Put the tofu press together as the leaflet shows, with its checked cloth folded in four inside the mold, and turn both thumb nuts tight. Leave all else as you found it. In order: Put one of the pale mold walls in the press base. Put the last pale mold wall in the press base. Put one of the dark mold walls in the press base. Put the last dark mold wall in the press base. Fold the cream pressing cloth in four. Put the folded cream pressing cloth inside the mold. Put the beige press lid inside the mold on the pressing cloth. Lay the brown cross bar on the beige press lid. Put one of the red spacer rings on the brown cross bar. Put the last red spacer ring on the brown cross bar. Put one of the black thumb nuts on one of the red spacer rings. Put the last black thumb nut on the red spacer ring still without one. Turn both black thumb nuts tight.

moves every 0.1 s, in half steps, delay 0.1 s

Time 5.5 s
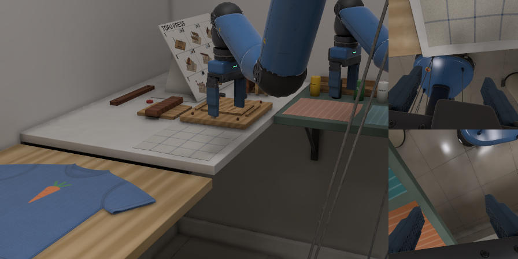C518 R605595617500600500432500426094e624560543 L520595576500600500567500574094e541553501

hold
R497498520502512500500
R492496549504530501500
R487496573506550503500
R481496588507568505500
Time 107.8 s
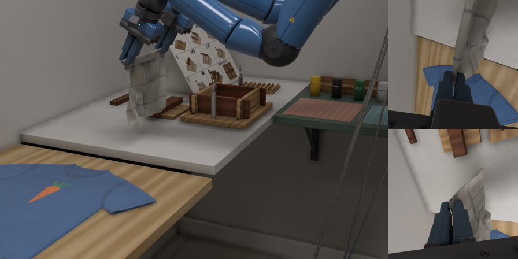C518 R475565634455587521575550456008e578538626 L455565592455587522578550462008e548549551

hold
hold
hold
R502502498 L502502498
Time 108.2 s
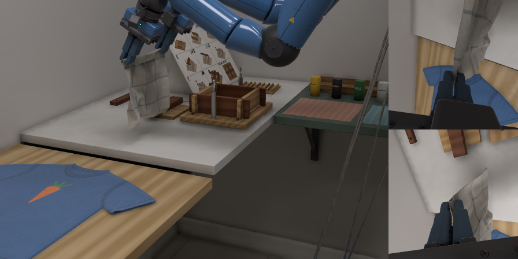C518 R475565634455587521575550456008e578538626 L455565592455587522578550462008e548549551

R509516495 L511518494
R518530491498500498500 L520532489498500498500
R528538486499500496500 L528538486
R537538485499500496500 L535536483498500498500
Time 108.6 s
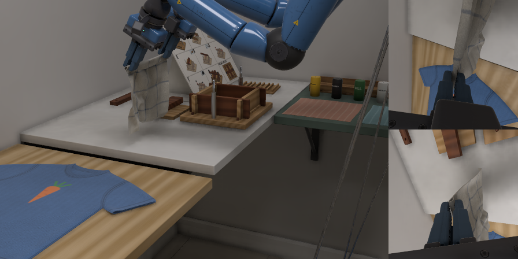C518 R478570632456587521575548455008e580540626 L458570591456587522578549462008e550551549

R545538481499502496500 L542536478497500495500
R550538475497500495500 L548538477497500493500
R551544473495500493500 L550544475497500491500
R550552475496500489500 L550552475496500489500
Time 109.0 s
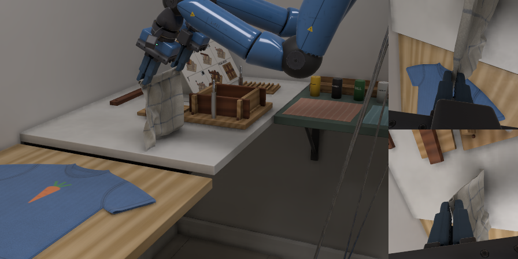C518 R488579627459589519577545454008e588546625 L468578586459589520580545461008e559554546

R550558477496500489500 L552556478494500489500
R548560475494500489500 L552558478494500489500
R550560475494500487500 L552558478494500487500
R552560476494500487500 L554558478494500487500
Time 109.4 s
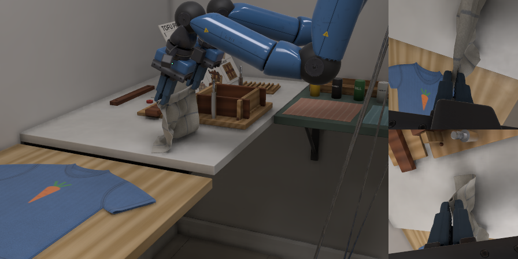C518 R499591622467593515580536452008e596550624 L479591580467593516583537459008e568558542

R555558474494500487500 L552558476494500489500
R555556472494500487500 L551558473494500489500
R552552476496500489500 L548554475496500487500
R546550479494500489500 L546550479496500487500
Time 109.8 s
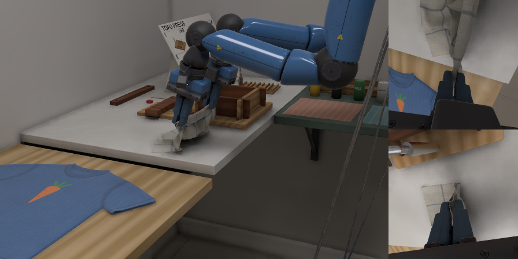C518 R511604616476596511583526451008e602553624 L491604575476596512586527457008e577559538

R537544481492498487500 L537544483494498487500
R530538486494498485500 L531542484492498485500
R526538490493498483500 L526540488491500482500
R524538491491496480500 L522536489491500480500
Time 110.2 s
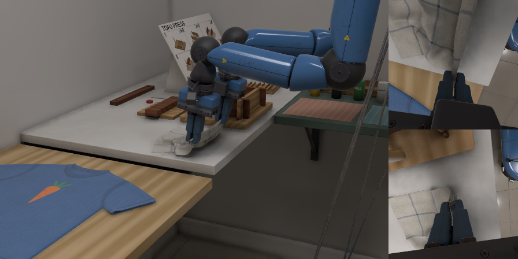C518 R519614612487599507586515451008e605554624 L499614571487599507589515457008e580560537

R517532493493496483500 L518532491493500483500
R511526494494498487500 L513528494494500487500
R509522497495498491500 L509524497495500491500
R506520499497498493500 L504520499
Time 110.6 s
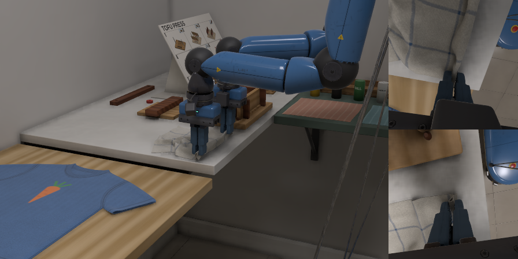C518 R522621610498600501588502452008e602553624 L502621569498600501590502456008e577559538

R502514498498500498500 L502514500498500498500
R500508500500500500536 L500508500500500498536
R502504500500500500500 L500502500
hold
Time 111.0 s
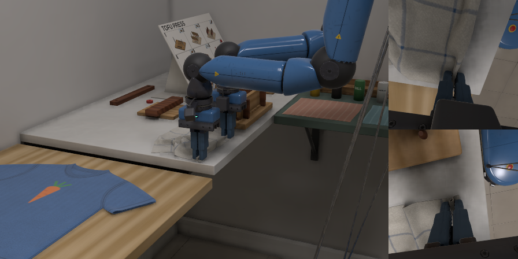C518 R523624610500600500588500453008e601552624 L502624569500600500590500456008e576559539

hold
hold
hold
hold
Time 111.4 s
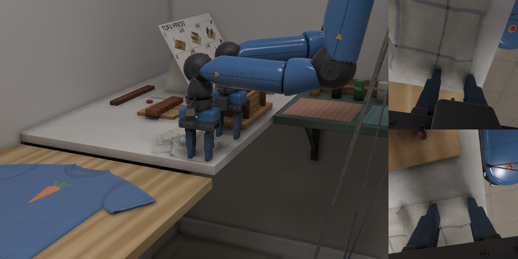C518 R523624610500600500588500453044e601552624 L502624569500600500590500456044e576559538

hold
hold
R507500495 L507500495
R515500492 L515500492
R520500491 L520500491
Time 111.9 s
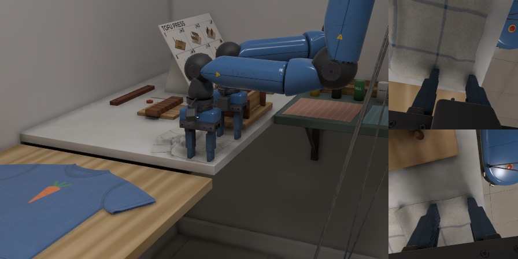C518 R524624610500600500588500453044e601553624 L503624568500600500590500456044e577559538

R520498489 L520498491
R513488492 L513488492
R502476498500500502500 L505478497500500502500
R495464503503500507500 L496466501503500509500
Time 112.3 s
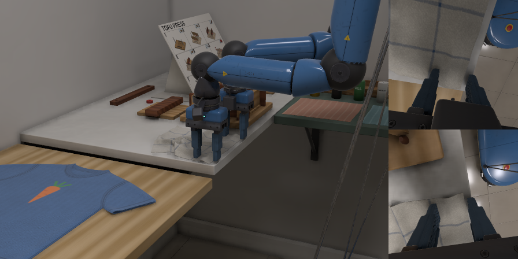C518 R527622608500600500588500453044e605554623 L507622567500600501590500456044e581560536

R493458503508500513500 L495460503506500513500
R493458503508500515500 L495458503508500515500
R495462503506500515500 L495460505508500515500
R498476502505500509500 L497476504
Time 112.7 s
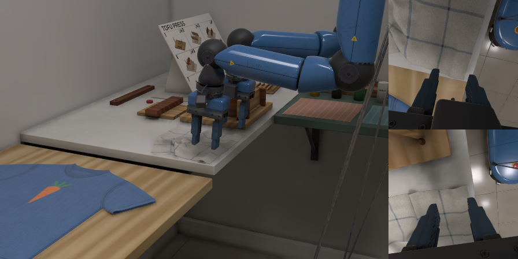C518 R526613609490599504588511453044e609556624 L506614567490599505589511457044e585560535

hold
hold
hold
hold
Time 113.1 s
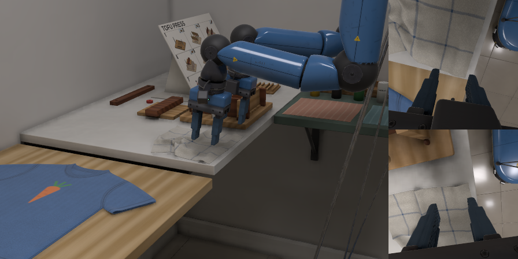C518 R526611609488599506587514453044e611556624 L505612568488599506589514457044e586560534

hold
R493496503500524500505 L487494508498500500505
R487494508498548500500 L471488516499500496500
R482492511498564498500 L456484526497500491500
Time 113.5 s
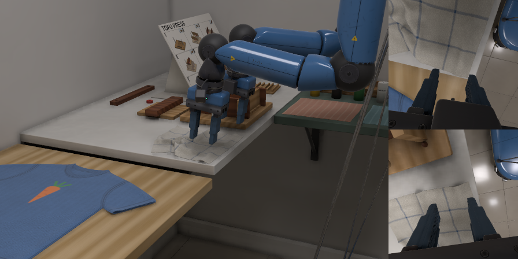C518 R525611609489599507581514442044e610556623 L503611569488599505589513457044e585560535

R482494511497574495500 L445482530494500489500
R482494509496578497497 L443482530494502487500
R487494508496578499500 L449482529496502489497
R489492506498578500500 L461488520495500493500
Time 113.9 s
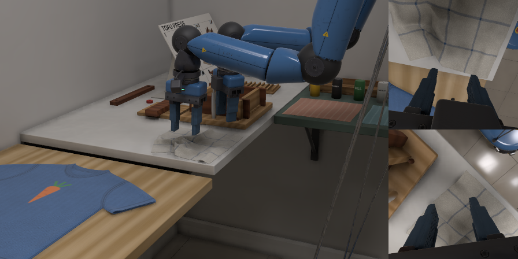C518 R521610612495599509538510408049e603553623 L492607575497600502590504456049e569558542

R489492506496578499500 L474498512497500495500
R489494506496578499500 L487500506500500498507
R489496504496578499500 L496500501
R489496504496578501500
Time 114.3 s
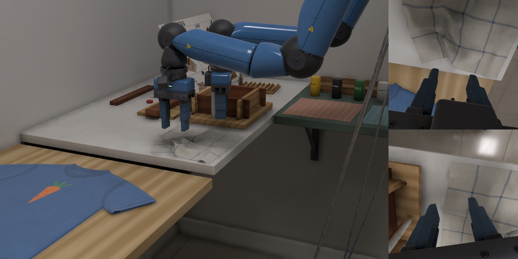C518 R518608613501600508479508403046e597551623 L487607578500600500590500456046e560555546

R487494504498580502500
R487496504498580502500
R485496506497578504500
R485496506497578504500
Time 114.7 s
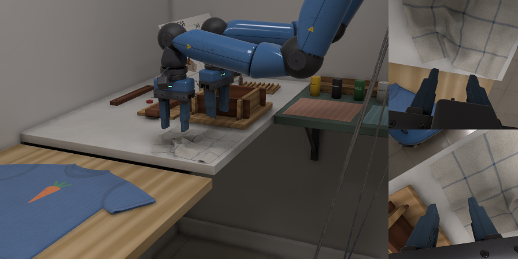C518 R515608614503600504426505433046e593548623 L487607578500600500590500456046e560555546

R483494504497578504500
R483494506497578504500
R483496507499578504500
R483496507499578504500
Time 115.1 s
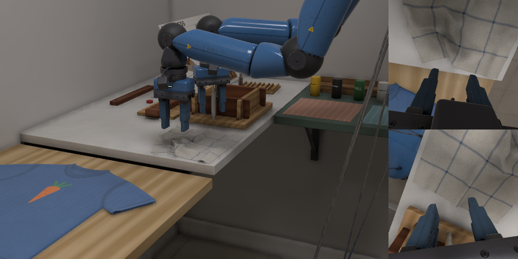C518 R512607615502600501401502487046e590547624 L487607578500600500590500456046e560555546

R481496507500576502500
R480498509500564502500
R482502509500546502500
R491502505500524502500
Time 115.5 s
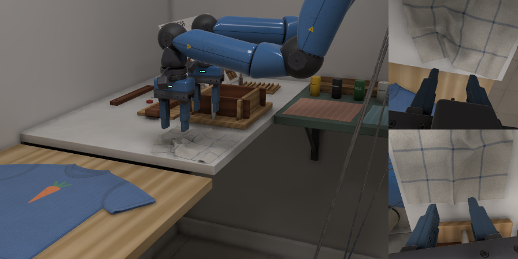C518 R507606617500600500408501538046e587545625 L487607578500600500590500456046e560555546

hold
hold
R508492513502500500500 L503512509500480500490
R516486529 L506526517500458500500
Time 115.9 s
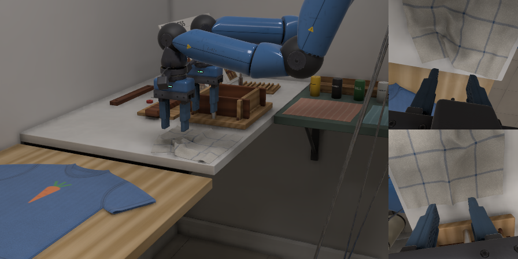C518 R507606618500600500410500544046e586545625 L487607578500600500591500458046e560555546

R519488533 L507534523500448500500
R518490531 L506536525500446500500
R509494518 L505532519500458500500
R503498505 L505528509500476500500
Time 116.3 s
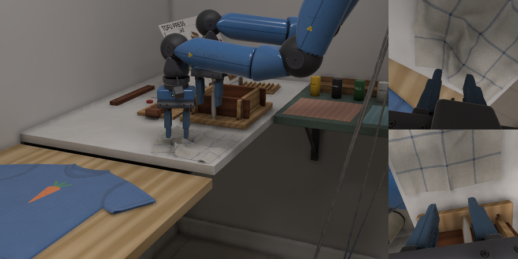C518 R510604625499600500410499544046e590547628 L488615583500600500600500495036e560554547

L501526504500488500500
L500526502
L500524500
L502522500
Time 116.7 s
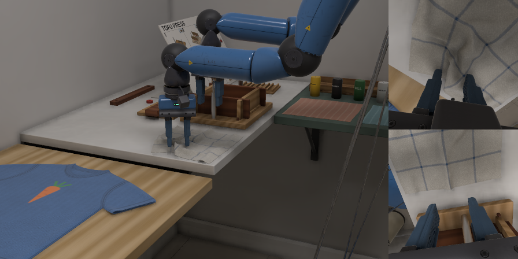C518 R511604625500600500410500544046e591547628 L488621584500600500600500503036e559554548

L502516500
L500510500500500502540
L500504500500500502540
L502502500500500500540
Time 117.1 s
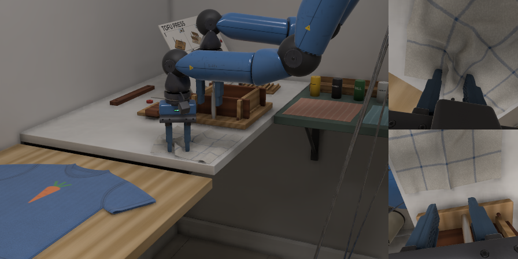C518 R511604625500600500410500544046e590547628 L488624584499600500600501503036e559554548

L500500500500500500540
L500500500500500500540
L500500500500500500537
hold
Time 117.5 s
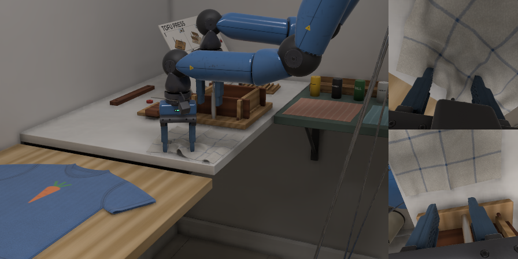C518 R511604625500600500410500544046e590547628 L488624584499600500600501503068e559554548

hold
hold
hold
L498500500
L488500498
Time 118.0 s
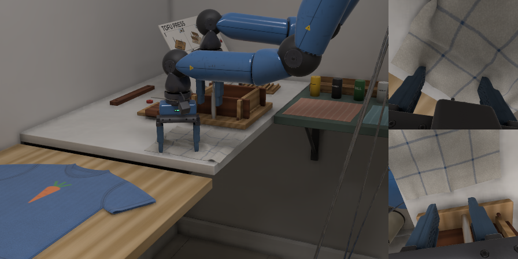C518 R511604625500600500410500544046e590547628 L488624584499600500600501503084e559554548

L478500499
L474500500
L474498500
L484490500
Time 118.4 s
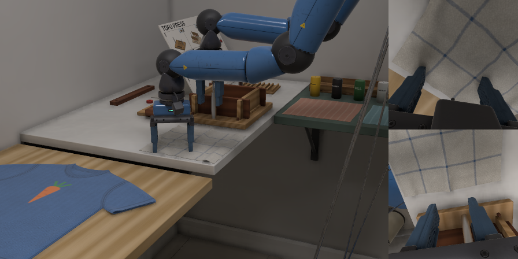C518 R511604625500600500410500544046e590547628 L484624584500600500600500503084e555553549

R500500500 L496480499500500500490
R497508491 L504462499500504500462
R494516483 L511450494500514500500
R493520477 L515458484500534500500
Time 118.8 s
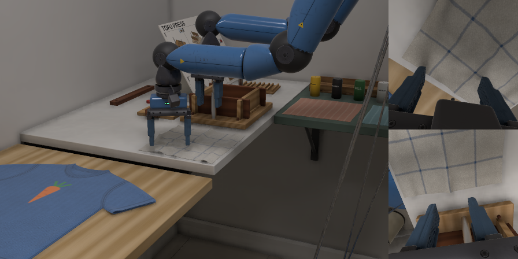C518 R510605624500600500410500544046e590547628 L483618584499600500600501500084e554552550

R494520475 L516474474500554500500
R491520476 L514484472500558500500
R491518480 L510488477500550500500
R496510487 L506494487500528498500
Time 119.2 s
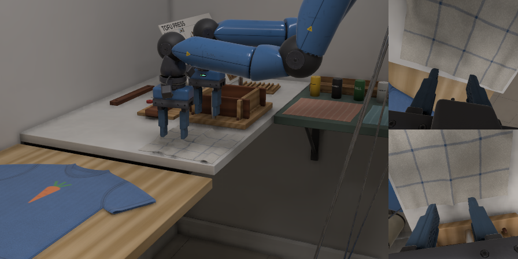C518 R508610618500600501410500544046e588546626 L486612578499600500593501463046e559554546

hold
hold
hold
hold
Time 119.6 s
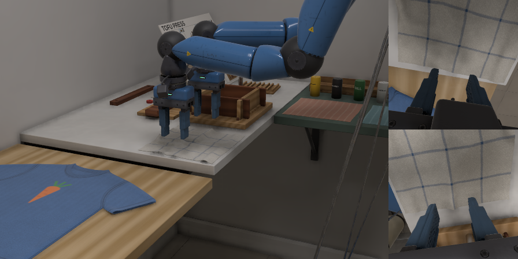C518 R508611617500600500410500544046e587545625 L486612577500600500590500456046e560555546

R504524503500502500500 L504520503500502500500
R505548505500504500500 L507540507498506500500
R503548507500504500500 L507542507
R499538504498504500500 L505536507500502502500
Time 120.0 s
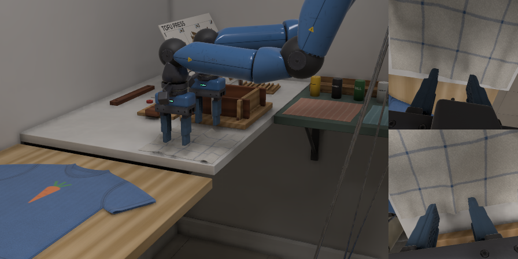C518 R509617618500600500411500546046e587545625 L487617578500600499589500454046e560555546

R500532502 L502530502
R500524500 L500522500
R500514500 L500514500
R500508498 L500508500
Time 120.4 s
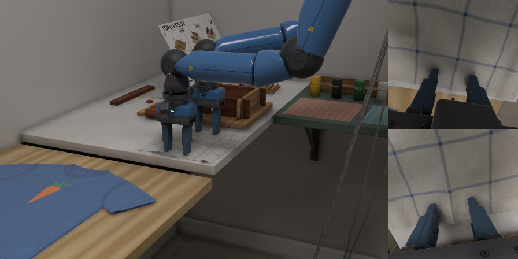C518 R508624619500600500412501547046e585544625 L488624579500600499589500454046e560555546

hold
R502504500 L500502500
R502504500500500500497 L500502500500500500497
R502504500500500500496
R502504500500500500508
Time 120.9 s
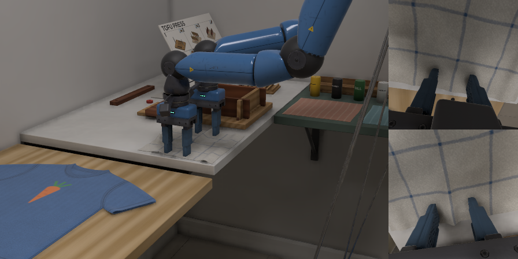C518 R508624618500600500412500547046e585544625 L488624579499600500589500454046e560555546

L500502500500500500497
R502504500500500500497
L500502500500500500497
hold
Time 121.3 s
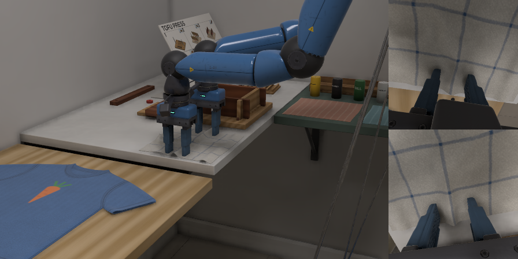C518 R508624618500600500412500547044e585544625 L488624579499600500589500454040e560555546

L500502500500500498497
R502504500500500500508
R502504500500500500497 L500502500500500500497
hold
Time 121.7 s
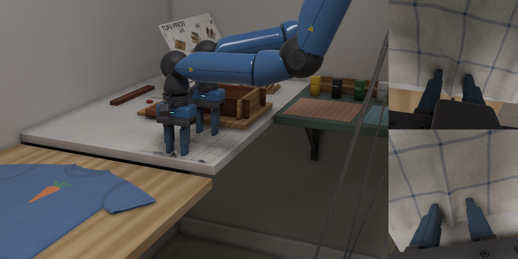C518 R508624618499600500412499547039e585544625 L488624579500600500589500454034e560555546

L500502500500500500497
R502504500500500500497
R502504500500500500497 L500502500500500500497
R502504500500500500497
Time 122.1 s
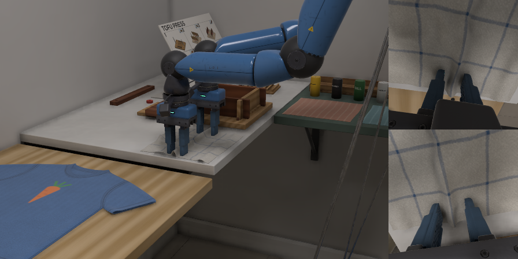C518 R508624618499600500412499547036e585544625 L488624579500600500589500454028e560555546

L500502500500500500497
hold
R500504500500500500497 L500502500500500500497
hold
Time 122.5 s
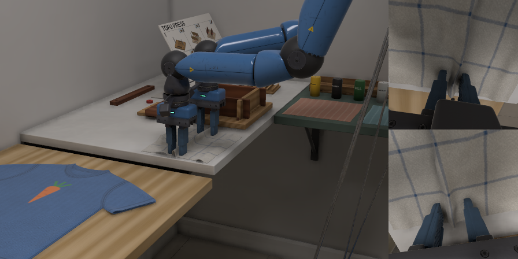C518 R508624618499600500412499547033e585544625 L488624579499600500589500454022e560555546

R502504500500500500497 L500502500500500500497
hold
R502504500500500498497 L500502500500500498497
hold
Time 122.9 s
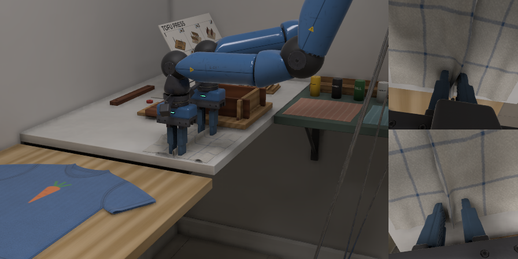C518 R508624618499600500412499547027e585544625 L488624579499600500589501454016e560555546

R500504500500500500497 L498502500500500500497
hold
R502504500498500500497 L500502500500500500497
hold
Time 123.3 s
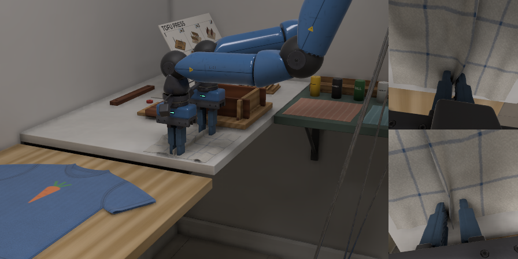C518 R508624618500600500412500547021e585544625 L488624579500600500589500453010e560555546

R502504500500500500497 L500502500500500500497
hold
R502504500500500500497
hold
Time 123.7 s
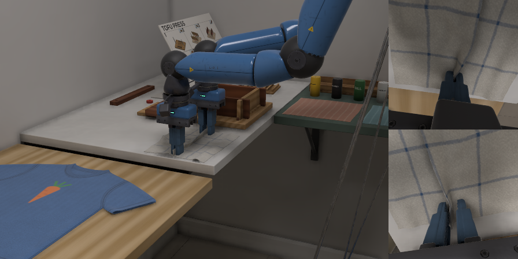C518 R508624618500600500412500547015e585544625 L488624579500600500589500453003e560555546

R502504500500500500497
L500502500500500500508
R502504500500500498497
hold
